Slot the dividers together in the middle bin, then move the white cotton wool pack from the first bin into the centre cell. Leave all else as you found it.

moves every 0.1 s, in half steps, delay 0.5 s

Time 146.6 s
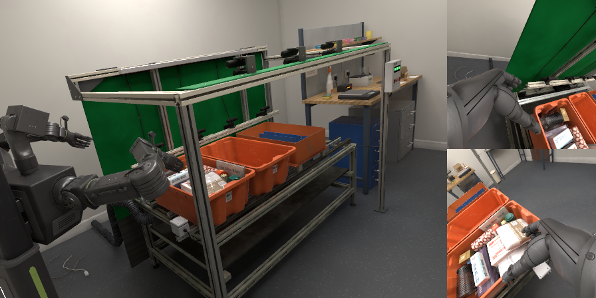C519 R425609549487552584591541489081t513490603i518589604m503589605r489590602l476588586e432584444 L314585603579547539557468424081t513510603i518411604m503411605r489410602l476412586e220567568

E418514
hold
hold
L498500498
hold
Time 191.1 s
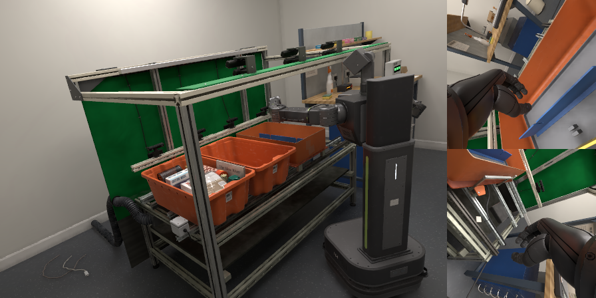C519 R722630756523592531426495567019t513524604i520555605m505555605r491534556l482533550e778625682 L588637767479595525424500435018t513476605i520445606m505445605r492466555l482467550e570599669

L504616492
L504600495e515546506
L502586496e516536508
L500566497500500500500
L499550496
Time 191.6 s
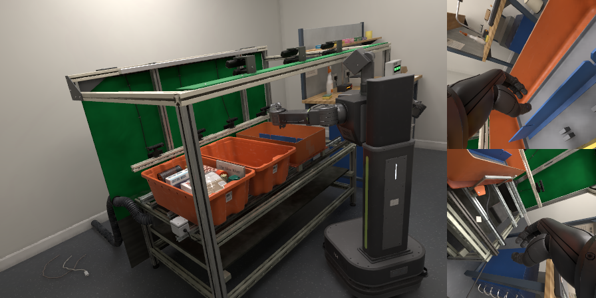C519 R722630756523592531426495567019t513524604i520555605m505555605r491534556l482533550e778625682 L589650766479595525424500435018t513476605i520445606m505445605r492466555l482467550e569604669

L500528497
L502514496
hold
L500500497
hold
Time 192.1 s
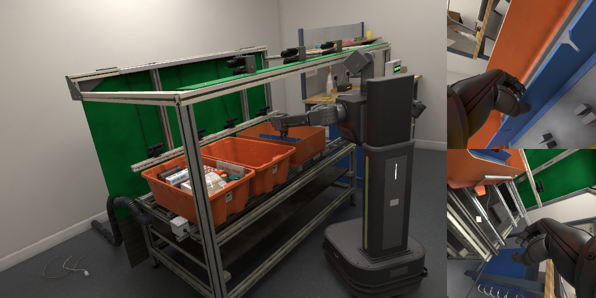C519 R722630756523592531426495567019t513524604i520555605m505555605r491534556l482533550e778625682 L590669766479595524424500435018t513476605i520445606m505445605r492466555l482467550e571613669

hold
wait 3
L502496499
hold
hold
hold
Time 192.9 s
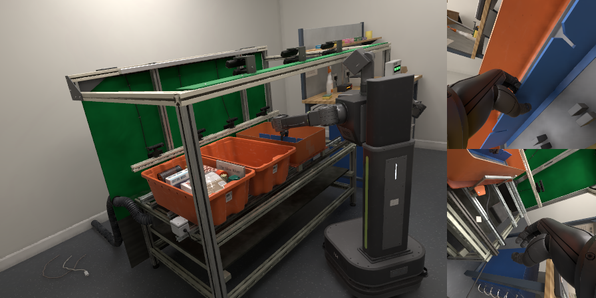C519 R722630756523592531426495567019t513524604i520555605m505555605r491534556l482533550e778625682 L590672766479595524424500435018t513476605i520445606m505445605r492466555l482467550e572615669

Lt500496500i500504500m500503500
Lt500494500i500506500m500505500
Li500507500m500506500
Lt500495500i500507500m500506500
Lt500495500i500507500m500506500
Lt499500500i500506500m500506500
Lt500497499i500503499m500501499
Lt500491497i499504498m500502498r500500499l500500499
